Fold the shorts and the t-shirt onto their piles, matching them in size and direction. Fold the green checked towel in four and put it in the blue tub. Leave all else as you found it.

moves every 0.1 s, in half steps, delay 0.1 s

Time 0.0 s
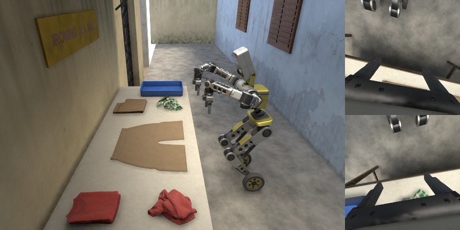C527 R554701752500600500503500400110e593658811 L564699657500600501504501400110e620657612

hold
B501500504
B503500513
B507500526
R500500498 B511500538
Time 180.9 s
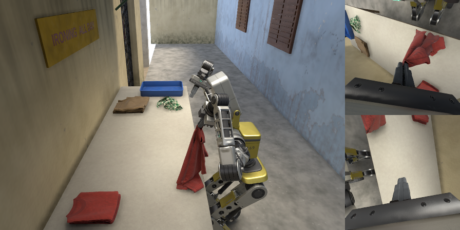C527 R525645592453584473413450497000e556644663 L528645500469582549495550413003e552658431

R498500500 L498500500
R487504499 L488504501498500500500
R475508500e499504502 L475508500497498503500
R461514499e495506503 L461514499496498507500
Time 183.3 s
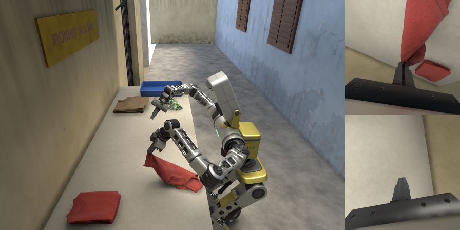C527 R458685589444578472419442497000e532661658 L461685498445581522496523403003e533672438

R454554499e481514490 L454554499494498501500
R456554498e479518489 L454554499497498503500
R457556500e479520489 L454556499497498503500
R456556498 L456558498496498501500
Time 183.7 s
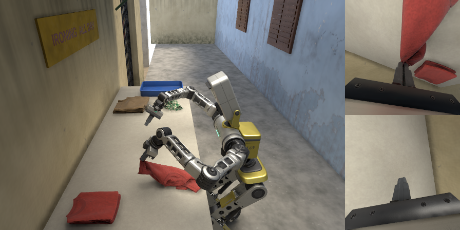C527 R449695589444578472419442497000e528663656 L452695498444581518497520402003e530675440

R456556498500500498500 L458556498496498499500
R459558500 L458558498496498499500
R461558499 L459558500496498501500
R460558497500500500500 L461558499496498501500
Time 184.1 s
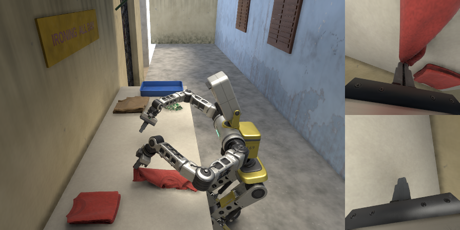C527 R438710589445579472418443497000e521670652 L441710497444582515499517401003e525681444

R461558499500500498500 L460558497496500499500
R463554499499500496500 L463554499495500497500
R467548500501500496500 L469548499495498497500
R477538499 L477536499496498499500
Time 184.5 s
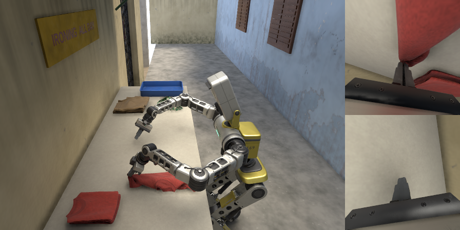C527 R430722589447580472417444497000e516676646 L433722497446583511499513401003e520685450

R484526500500500498500 L484526500
R492512500 L492512500498500499500
R498504499
hold
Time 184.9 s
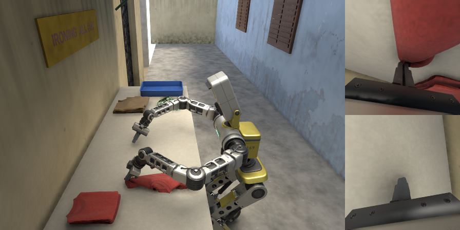C527 R427727588448581472416446497000e515678644 L430727497447584509500511401003e519686452

L500500498
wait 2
L500498500
R504496501 L504490501502500501500
R508490500500496498510 L508480500
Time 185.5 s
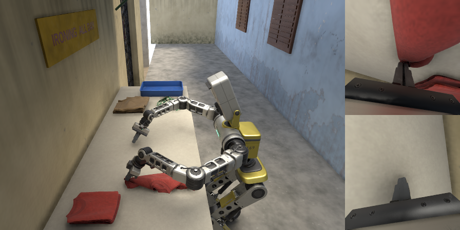C527 R427727588448581472416445497000e515677645 L430727497446584509500511401003e519686451

R513486501497494497508 L515468501502500501500
R515484501497492497510 L519458504504502501500
R520480499497490497500 L523446503505502503500
R525474500497488495507 L527434500505502503500
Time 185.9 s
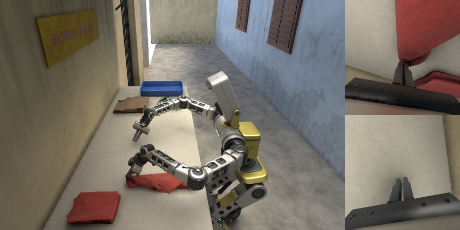C527 R429724589451581469415447494012e516677646 L433720497446583512499514401003e521684449

R527470502495486495500 L532428503507502502500
R529470499495484495507 L534424504509502502500
R528470497497484495500 L534422504507502502500
R526470498497484495507 L534422506507502504500
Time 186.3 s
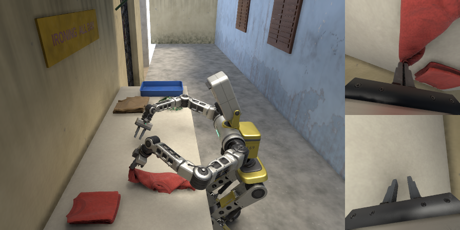C527 R436717588459582461415450486026e519676650 L441702498444581517497519402003e526678444

R527468500494486493500e508488508 L536422506507502504500
R527470500494486493500 L536422504507502502500
R524470498497484495500 L536422506509502502500
R524470498494486493500 L536424506509502504500
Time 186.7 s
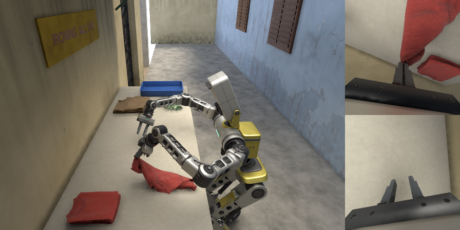C527 R442711588467582454415453477033e521674652 L449685499442578523495525403003e529672442

R526468498488492486500 L536422506513504503500
R526468496483498481500 L537422508517506502500e515474494
R523470492483500481500 L537422510519506502500
R523470492483500481500 L540422511518506500500
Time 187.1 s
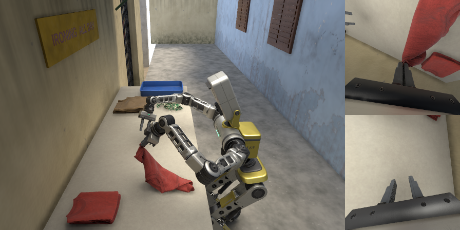C527 R447704588477581446412459477033e521673652 L456670500441574531492533406003e531668441

R524470490483500479500 L538422511518506500500
R524470488483500479500 L538424513519506502500
R523470486483502481500 L539424515519506502500
R523470484481502482500 L539422515519506502500
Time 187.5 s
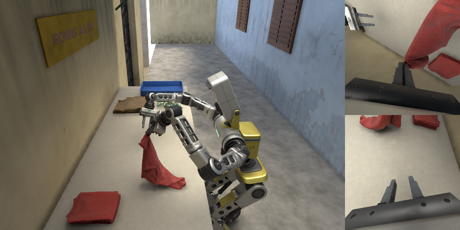C527 R453697585490575434406471482033e521673652 L466651503442568546487548413003e534663441

R523470484481500480500 L541422517517506502500
R522470482483500479500 L539422517519506502500
R522470480483500479500 L540424519521506501500
R520470481480500478500 L540424519521506501500
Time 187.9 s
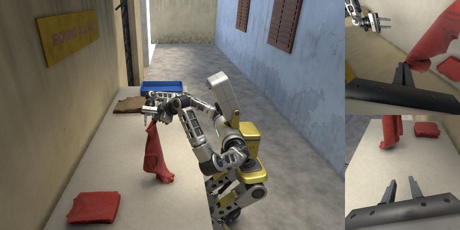C527 R458690581500566425402483486033e521674652 L475633507444560557483559421003e534657443

R518470481478500478500 L540426519521506503500e508474508
R518472479481500480511 L538430520521508501500e508476508
R513474478482498484500 L533436519520510497500
R511474479483494488500 L529440520521512493500
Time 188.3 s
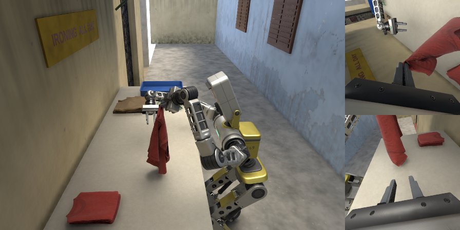C527 R462683577509553416401497487044e520676651 L484617511447549569478571433003e535652446

R509478479486490491500 L527444520521512487500
R511478477486488495500 L527448520521514485500
R511480477487488497500e488498484 L527450520521516485500
R508480475487488497500 L526452521521516483500
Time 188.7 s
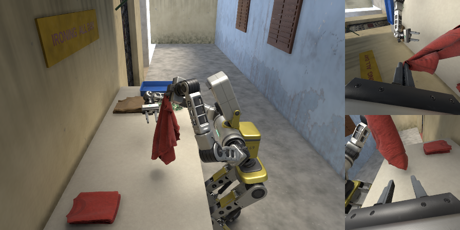C527 R464678572519542411402501480044e517677647 L490605516459542581480583447003e534647451

R508480473486488495500 L526454521521514483500
R508482473486488495500 L524454523519514485500
R508482473487488497500 L524454523521516485500
R508482473487488497500 L522458523521516483500
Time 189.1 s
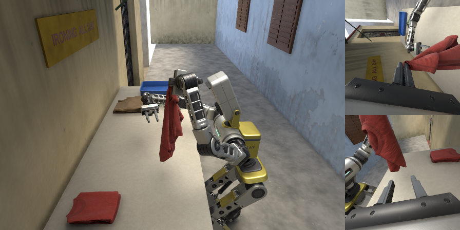C527 R466675567527533410404502472044e514677644 L495596520473534590485591461003e532644456

R507482469486488495500 L520460522521514483500
R505484470488488495500 L520462524521514485500
R503486470489488497500 L520466524519514485500
R504486472489490497500 L515472521517514486500
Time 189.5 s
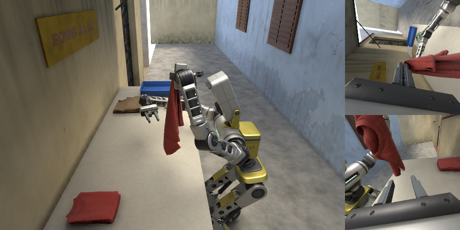C527 R467670560538523410408502462044e510679635 L500586526489521597495598479003e530641462

R505488476489492497500 L512476518516512488500
R502492481491492498500 L510480516512508491500
R501494485494494499500 L507486513509506494500
R502496489496496499500 L506492509507504496500
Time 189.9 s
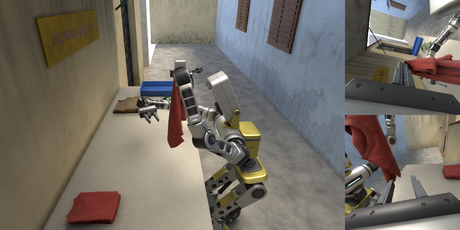C527 R468668555544515412411500455044e507680630 L503581529498511599502599489003e528642464

R501498494 L503496503505502497500
R500500498
hold
hold
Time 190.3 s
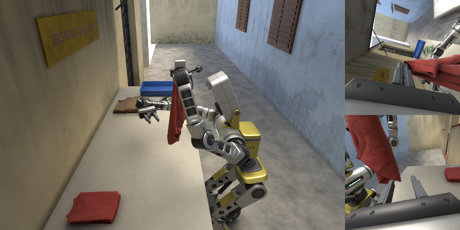C527 R468668554545514412411500454044e507680629 L503580530500508600504600492003e528643464

hold
hold
hold
hold
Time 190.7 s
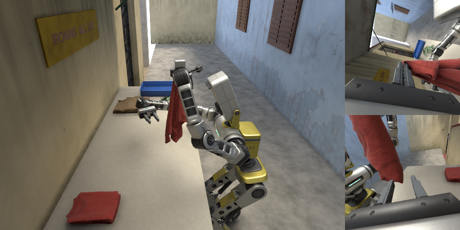C527 R468668554545514412411500454044e507680629 L503580530500508600504600492003e528643464

hold
hold
hold
hold
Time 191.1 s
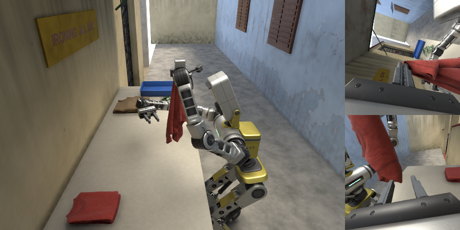C527 R468668554545514412411500454044e507680629 L503580530500508600504600492003e528643464

hold
hold
hold
hold
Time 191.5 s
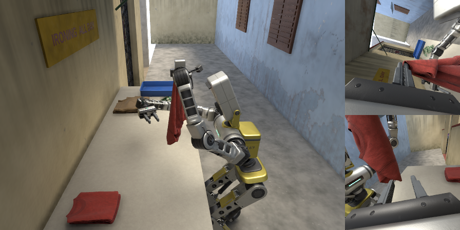C527 R468668554545514412411500454044e507680629 L503580530500508600504600492003e528643464

hold
hold
hold
hold
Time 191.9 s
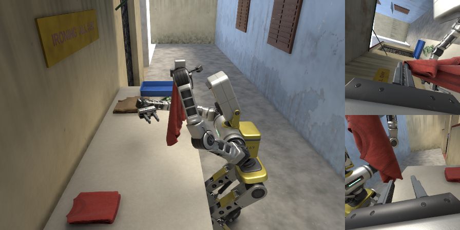C527 R468668554545514412411500454044e507680629 L503580530500508600504600492003e528643464

hold
hold
hold
hold
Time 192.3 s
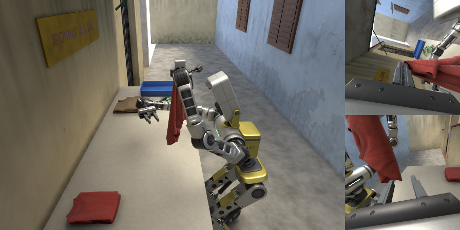C527 R468668554545514412411500454044e507680629 L503580530500508600504600492003e528643464

hold
hold
hold
hold
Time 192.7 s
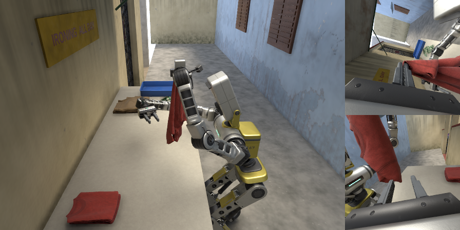C527 R468668554545514412411500454044e507680629 L503580530500508600504600492003e528643464

hold
hold
hold
hold
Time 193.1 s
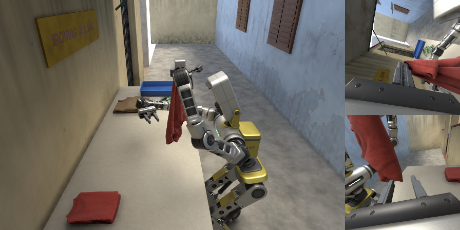C527 R468668554545514412411500454044e507680629 L503580530500508600504600492003e528643464

hold
hold
hold
hold
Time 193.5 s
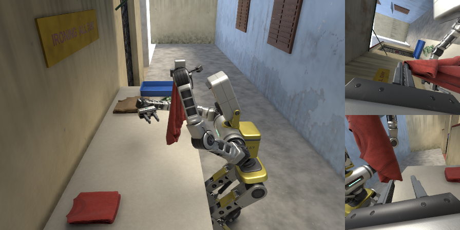C527 R468668554545514412411500454044e507680629 L503580530500508600504600492003e528643464

hold
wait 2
L498500500500498500500
R500500500500502500500 L496500499500494500500
R500500500500504500500 L495500495500492500500
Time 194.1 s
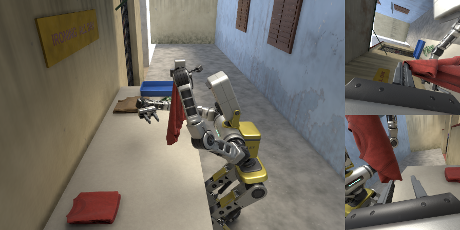C527 R468668554545514412411500455044e507680630 L503580530499509600504600492003e528643463

R500502500500504500500 L494498493500488500500
R500502500500504500500 L492498492500484500500
R502500500500504500500 L490500492500482500500
R502500501500506500500 L487500491500482500500
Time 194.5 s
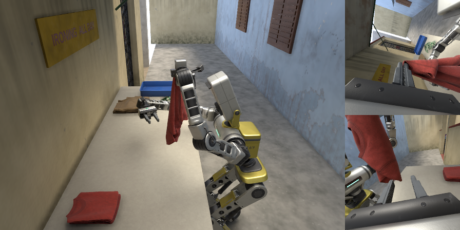C527 R468668554542514410409500457044e508681632 L502580529488509599505600492003e530643460

R502502501500508500500 L487500491500480502500
R502502500500506500500 L489500490500478502500
R502500500500506500500 L489500488500478500500
R500500500500506500500 L487500489500478500500
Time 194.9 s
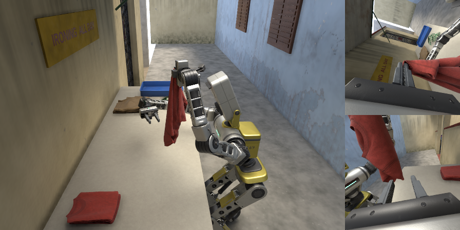C527 R468668554538514408408500462044e510681636 L499580526473508596505600493003e533643456

R500502502500506500500 L486500491500478500500
R502502500500506500500 L487500491500478500500
R502502500500506500500 L489498490500478500500
R502502500500506500500 L489498490500480500500
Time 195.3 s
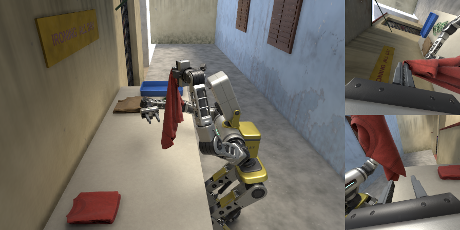C527 R469668554533514407406500466044e511682639 L496580524457509590507600494003e536642453

R500502502500508500500 L487500491500480500500e522494489
R500502500500506500500e507498513 L487500491500480500500
R502500500500506500500e505494511 L490500492500480500500
R502500500e507496511 L490500492500484500500
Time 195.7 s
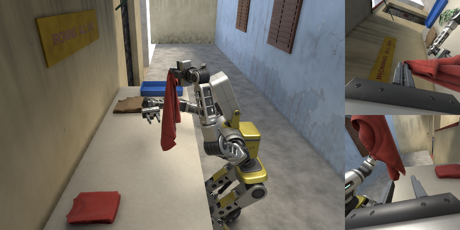C527 R469669554529514405404500471044e513682642 L494580522444509582508600494003e540641451

R500502502500504500500 L492500494500488500500
R500500500 L495500495500490500500
R500500500500502500500 L497500497500492500500
hold
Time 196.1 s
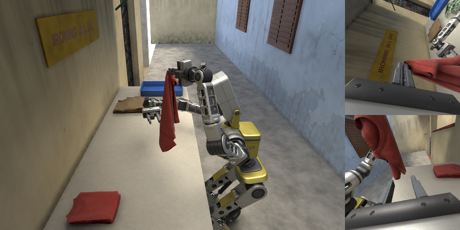C527 R469669554526514404404500474044e513682643 L492580521437509577508600495003e541640450

R500500500
hold
hold
hold
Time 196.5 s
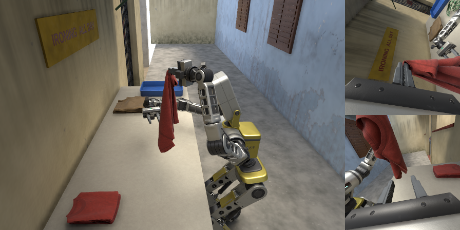C527 R469669554526514404403500474044e514682643 L492580521436509576508600495003e541640450

hold
hold
hold
hold
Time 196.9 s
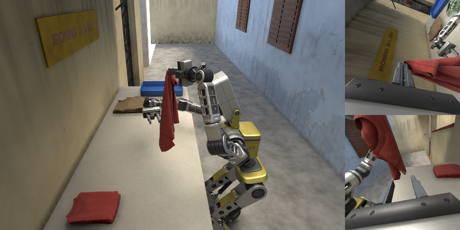C527 R469669554526514404403500474044e514682643 L492580521436509576508600495003e541640450

hold
hold
hold
hold
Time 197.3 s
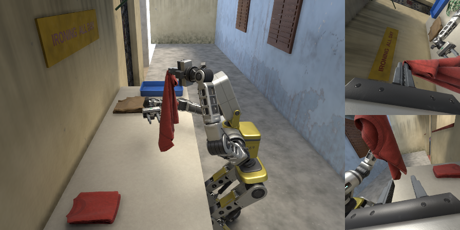C527 R469669554526514404403500474044e514682643 L492580521436509576508600495003e541640450

hold
hold
hold
hold
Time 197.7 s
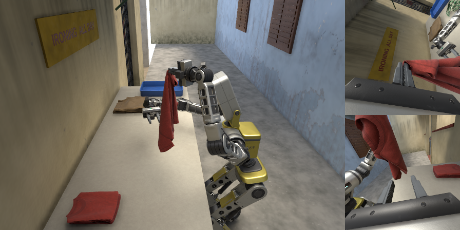C527 R469669554526514404403500474044e514682643 L492580521436509576508600495003e541640450

hold
hold
hold
hold
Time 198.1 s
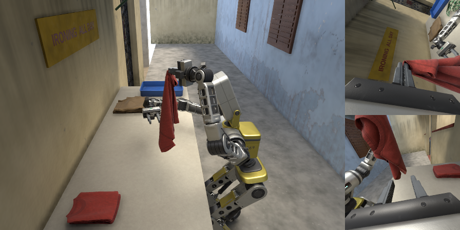C527 R469669554526514404403500474044e514682643 L492580521436509576508600495003e541640450

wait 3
R502504493500502500500
R507510486498504500494
R509516477498504499500
R509518471498506499491
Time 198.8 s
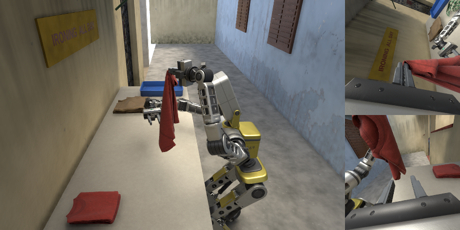C527 R470671551524513404403500476038e514683644 L492580521436509576508600495003e541640450

R511518462496508499500
R512518458496510499500
R512516456496508499500
R512512454496506499500
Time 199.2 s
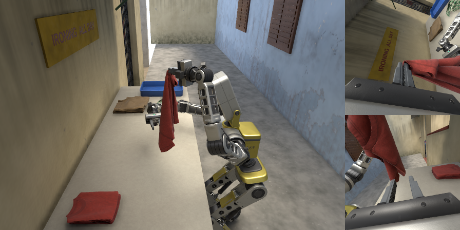C527 R473675542518510402402500482034e514687644 L492580521436509576508600495003e541640450

R511508452498504500500
R509506453500502500500
R508504455
R507502459500500500494
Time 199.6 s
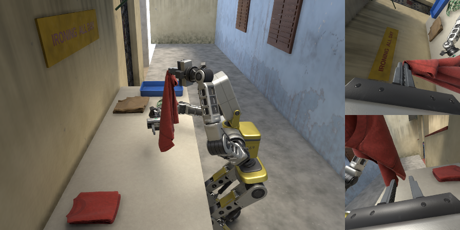C527 R475676531516509402401500484034e511688639 L492580521436509576508600495003e541640450

R505502470
R503502479
R502500489
hold
